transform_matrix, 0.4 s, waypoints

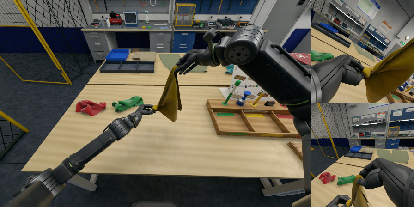R 532 -86 422, 1 71 -71, 100 -2 0, 0, tips 13 37 104, 18 46 105, 3 45 104, -11 40 102, -23 42 92. L 524 -1 197, 22 -95 -24, -97 -23 0, 0, tips 9 -46 99, 20 -43 104, 3 -52 106, -11 -44 102, -23 -46 92. Base. Head 0 45. Camera 135 -1 636, 71 0 -71, 0 -100 0
right matrix: 0.008 1.000 0.015 0.532 0.707 -0.016 0.707 -0.086 0.707 0.005 -0.707 0.422; gripper: 0.000; thumb: 0.013 0.037 0.104; index: 0.018 0.046 0.105; middle: 0.003 0.045 0.104; ring: -0.011 0.040 0.102; little: -0.023 0.042 0.092
left matrix: 0.054 -0.973 0.223 0.524 -0.230 -0.229 -0.946 -0.001 0.972 0.000 -0.237 0.197; gripper: 0.000; thumb: 0.009 -0.046 0.099; index: 0.020 -0.043 0.104; middle: 0.003 -0.052 0.106; ring: -0.011 -0.044 0.102; little: -0.023 -0.046 0.092
base: 0.000 0.000 0.000
head: -0.001 0.786

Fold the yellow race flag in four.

right matrix: 0.008 1.000 0.015 0.532 0.706 -0.016 0.708 -0.085 0.708 0.005 -0.707 0.423; thumb: 0.014 0.046 0.100; index: 0.017 0.039 0.103; middle: 0.004 0.044 0.104
left matrix: 0.055 -0.971 0.232 0.526 -0.212 -0.239 -0.948 -0.011 0.976 0.003 -0.219 0.193; thumb: 0.017 -0.063 0.087; index: 0.016 -0.031 0.097; middle: 0.004 -0.041 0.100; ring: -0.011 -0.045 0.102
